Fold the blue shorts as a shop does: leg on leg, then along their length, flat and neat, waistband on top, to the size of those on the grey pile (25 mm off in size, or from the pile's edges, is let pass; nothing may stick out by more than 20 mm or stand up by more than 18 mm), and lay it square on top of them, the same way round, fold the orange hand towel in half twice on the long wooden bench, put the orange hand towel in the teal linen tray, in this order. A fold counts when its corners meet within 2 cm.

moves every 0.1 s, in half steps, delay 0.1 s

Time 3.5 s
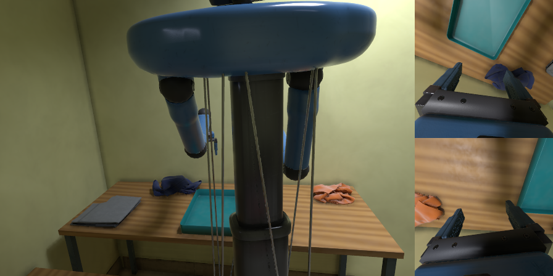C514 R580627567500600500400500494094e582594491 L493611600500600500400500494094e482576525

hold
B501503494
B505510480
B511518463
R496500502 B515525449
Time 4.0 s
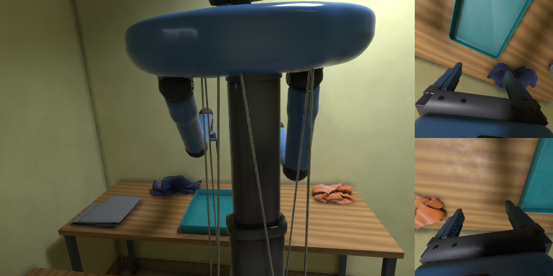C514 R583627565500600500400500498094e581594490 L497610602500600500400500498094e483576527

B517528442
B517528443
B514524451
B509517464
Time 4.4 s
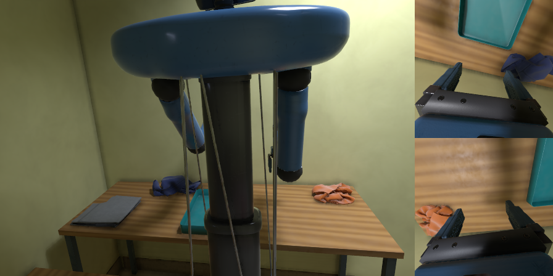C514 R588627562500600500401500515094e575594488 L509611614500600500401500515094e484575540

B504508482
hold
hold
hold
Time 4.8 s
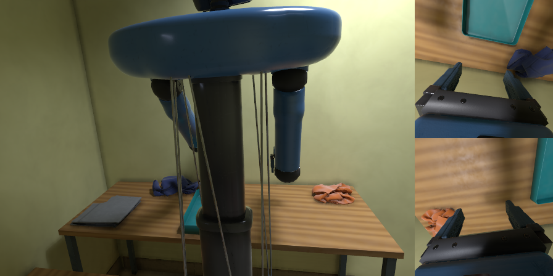C514 R590628561500600500402500519094e572594487 L514611616500600500402500519094e485575545

hold
hold
hold
hold
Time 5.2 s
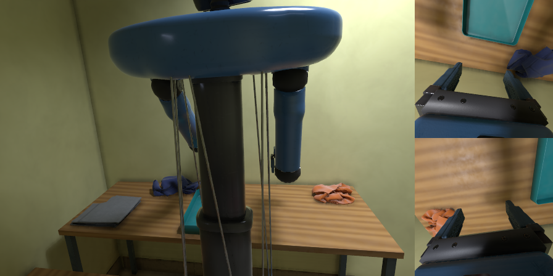C514 R590627560500600500402500519094e572594487 L514611616500600500402500519094e485575545

hold
hold
R501506498e500506500 L501506498e500506500
R500520500e500520500 L500520500e500520500
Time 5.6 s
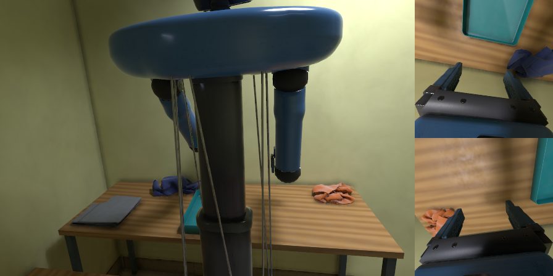C514 R590627560500600500402500519094e572594487 L514611616500600500402500519094e485575545

R499534502e500534500 L499534502e500534500
R499546502e498540499 L499546502e498542499
R500552500e500542497 L500552500e500544497
R500546497e500542497 L500546497e498542499
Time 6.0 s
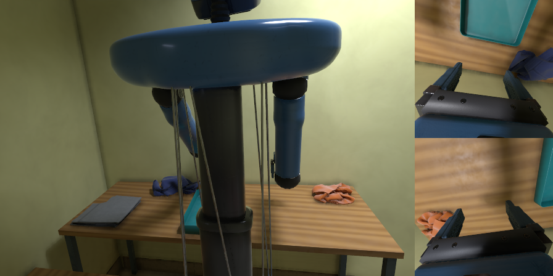C514 R590636561500600500402500519094e572600487 L514620616500600500402500519094e485582545

R500540497e500540500 L500540497e500540500
R500536500e500540500 L500536500e500538500
R500538500e500540500 L500538500e500540500
R500538500e500540500 L500538500e500540500
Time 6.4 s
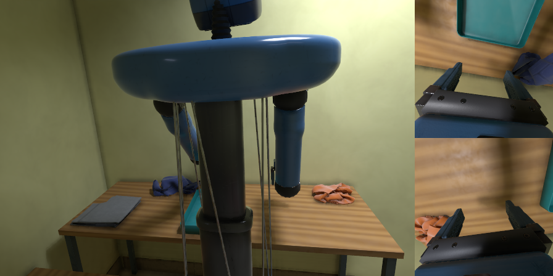C514 R590645560500600500402500519094e572609486 L514628615500600500402500519094e485591545

R500536500e502540501 L500536500e500540500
R500526500e501540506 L500526500e502538504
R500512500
hold
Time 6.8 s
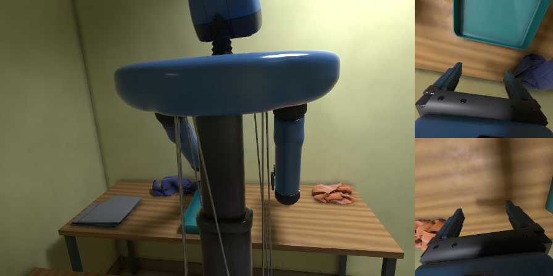C514 R590653561500600500402500519094e572618487 L514636616500600500402500519094e485600545

hold
L498502499
hold
L500502500500500500468
L492502501500502500500
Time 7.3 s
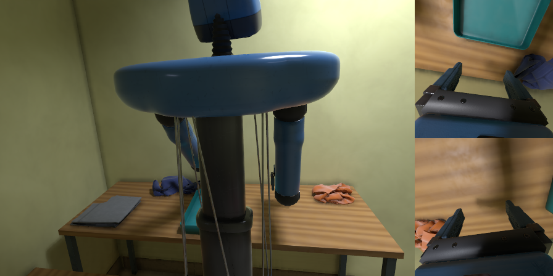C514 R590652561500600500402500519094e572619487 L514636616500600500402500519094e485600545

L482504501500504500500
L462508500500506500500
L442512503500510500500
L425516505500514500500
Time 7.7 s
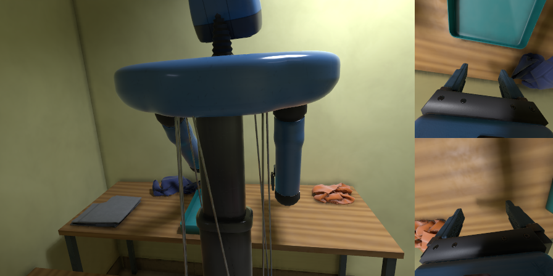C514 R590653561500600500402500519094e572619487 L510637616500600500402500522063e483602544

L415518505500516500500
L412518502500518500500
L414520499500518500500
L415518502500516500500
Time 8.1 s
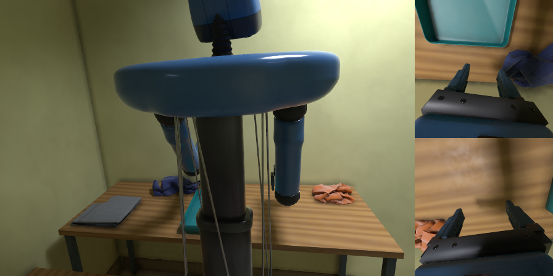C514 R590653561500600500402500519094e572619487 L494640617500600500405500532062e474605542

L412516505502516501500
L411516504500516503500
L412516502499516502500
L414518503500516500500
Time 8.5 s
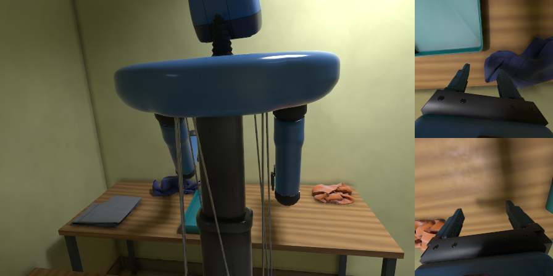C514 R590653561500600500402500519094e572619487 L472645617500600500411500545062e467607540

L414518503500516500500
L414518503500516500500
L412518505502516501500
L412516505502516501500
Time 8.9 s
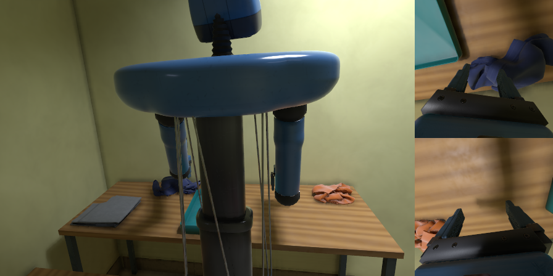C514 R590653561500600500402500519094e572619487 L453649618501600500417501556062e459607540

L414516506502516501500
L421514507499516502500
L432514505499514502500
L451508505502510501500
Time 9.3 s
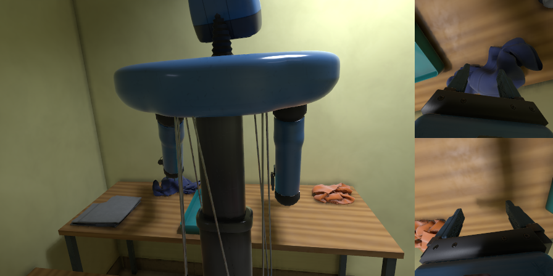C514 R590653561500600500402500519094e572619487 L434653619500600499425501566062e452605542

L470504499
L486502499500502500500
hold
hold
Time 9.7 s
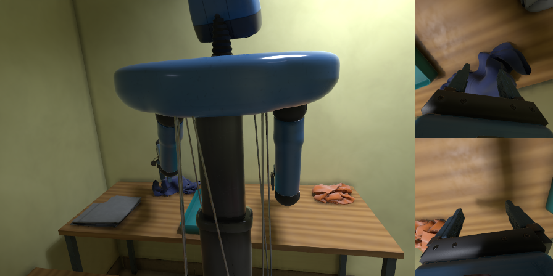C514 R590653561500600500402500519094e572619487 L427654620500600500428501570062e448603544

hold
hold
L505502497
L509504492
L517512485
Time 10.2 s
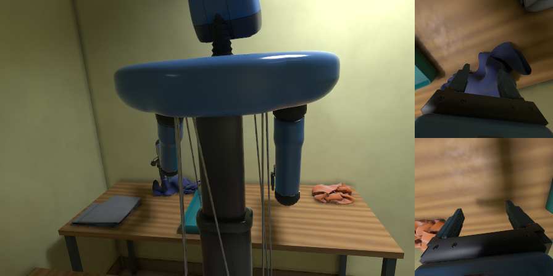C514 R590653561500600500402500519094e572619487 L427654620500600500429500570062e449603543

L523520477
L525532474502500501500
L524542476
L519548482
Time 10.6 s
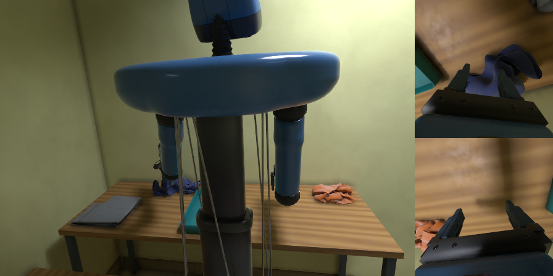C514 R590653561500600500402500519094e572619487 L432659615500600500428500570062e451607538

L512552491
L502552501
L491546511
L478530521
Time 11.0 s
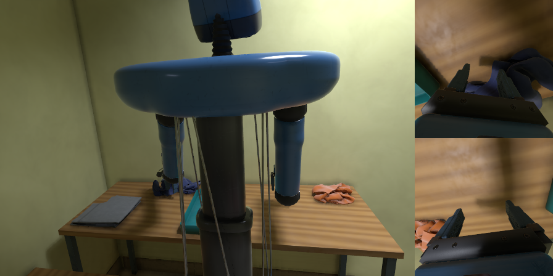C514 R590653561500600500402500519094e572619487 L434670613500600500429500570062e453609535

L472516526
L477504523
L487500513
L495500506
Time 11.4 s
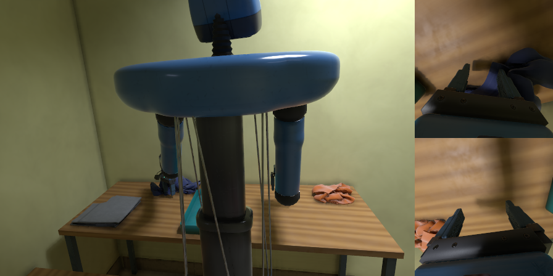C514 R590653561500600500402500519094e572619487 L429675618500600500429500570062e450605542

hold
hold
hold
hold
L500502500
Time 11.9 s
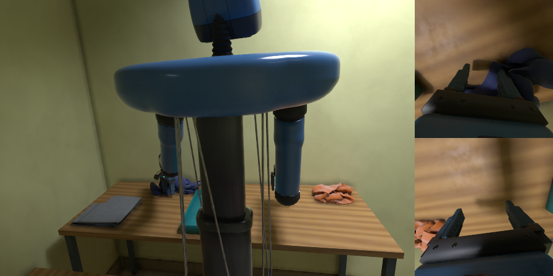C514 R590653561500600500402500519094e572619487 L429675619500600500429500570062e450604542

L500506500
L500508500
L502508501
L502508501
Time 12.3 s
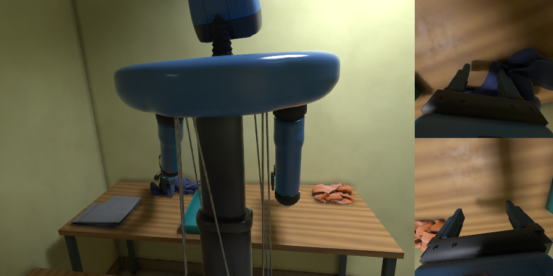C514 R590653561500600500402500519094e572619487 L429676619500600500429500570062e450604543

L500508500
L500508500
L500508500
L500510500
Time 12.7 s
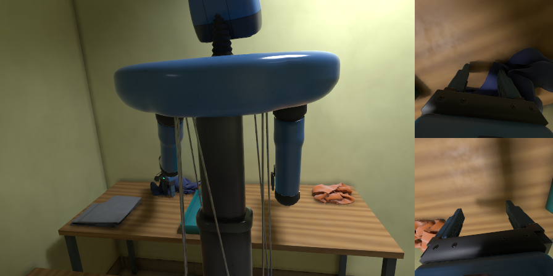C514 R590653561500600500402500519094e572619487 L429678619500600501429499570062e450604543

L500510500
L500500500500500500500
hold
hold
